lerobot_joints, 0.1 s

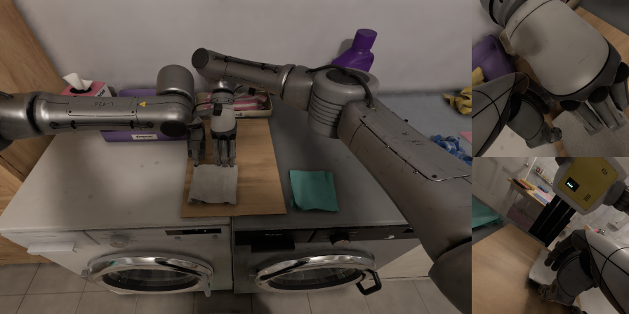R joints 83 12 -75 53 129 -113 -118, 563 22 54, -27 0 -96, -96 -1 27, 34, tips 14 26 134, 25 76 135, 7 76 135, -11 77 131. L joints 71 50 -75 119 67 -83 85, 564 109 53, -42 -1 -91, -91 -1 42, 34, tips 14 -26 134, 25 -75 136, 6 -75 136, -11 -76 131. Torso joints 704. Base. Head 0 49. Camera 135 2 549, 66 0 -76, 0 -100 0
{"right_j1.pos": 83.3, "right_j2.pos": 12.4, "right_j3.pos": -74.6, "right_j4.pos": 52.6, "right_j5.pos": 129.3, "right_j6.pos": -112.8, "right_j7.pos": -117.7, "right_grip.pos": 33, "right_thumb_x.pos": 14.5, "right_thumb_y.pos": 25.8, "right_thumb_z.pos": 134.1, "right_index_x.pos": 24.8, "right_index_y.pos": 75.9, "right_index_z.pos": 135.1, "right_middle_x.pos": 6.6, "right_middle_y.pos": 75.9, "right_middle_z.pos": 135.1, "right_ring_x.pos": -11.1, "right_ring_y.pos": 76.5, "right_ring_z.pos": 131.4, "left_j1.pos": 70.7, "left_j2.pos": 50.2, "left_j3.pos": -74.9, "left_j4.pos": 119.4, "left_j5.pos": 67.4, "left_j6.pos": -83.1, "left_j7.pos": 84.9, "left_grip.pos": 32, "left_thumb_x.pos": 14.4, "left_thumb_y.pos": -25.6, "left_thumb_z.pos": 134.3, "left_index_x.pos": 25.0, "left_index_y.pos": -75.4, "left_index_z.pos": 135.8, "left_middle_x.pos": 6.2, "left_middle_y.pos": -75.4, "left_middle_z.pos": 135.5, "left_ring_x.pos": -11.2, "left_ring_y.pos": -75.9, "left_ring_z.pos": 131.0, "t1.pos": 703.8, "forward.pos": 0.0, "left.pos": 0.0, "turn_left.pos": 0.0, "pan.pos": 0.0, "tilt.pos": 48.8}

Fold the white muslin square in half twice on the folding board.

{"right_j1.pos": 84.1, "right_j2.pos": 15.1, "right_j3.pos": -74.0, "right_j4.pos": 57.9, "right_j5.pos": 129.9, "right_j6.pos": -111.1, "right_j7.pos": -115.0, "right_grip.pos": 34, "right_thumb_x.pos": 14.4, "right_thumb_y.pos": 25.3, "right_thumb_z.pos": 134.1, "right_index_x.pos": 24.8, "right_index_y.pos": 75.9, "right_index_z.pos": 135.1, "right_middle_x.pos": 6.5, "right_middle_y.pos": 76.0, "right_middle_z.pos": 135.0, "right_ring_x.pos": -11.0, "right_ring_y.pos": 76.6, "right_ring_z.pos": 131.4, "left_j1.pos": 71.6, "left_j2.pos": 51.0, "left_j3.pos": -74.3, "left_j4.pos": 121.8, "left_j5.pos": 66.8, "left_j6.pos": -84.3, "left_j7.pos": 86.5, "left_grip.pos": 34, "left_thumb_x.pos": 14.5, "left_thumb_y.pos": -25.3, "left_thumb_z.pos": 134.4, "left_index_x.pos": 25.0, "left_index_y.pos": -76.4, "left_index_z.pos": 135.8, "left_middle_x.pos": 6.2, "left_middle_y.pos": -75.9, "left_middle_z.pos": 135.5, "left_ring_x.pos": -11.2, "left_ring_y.pos": -76.8, "left_ring_z.pos": 131.0, "t1.pos": 703.8, "forward.pos": 0.0, "left.pos": 0.0, "turn_left.pos": 0.0, "pan.pos": 0.0, "tilt.pos": 48.8}
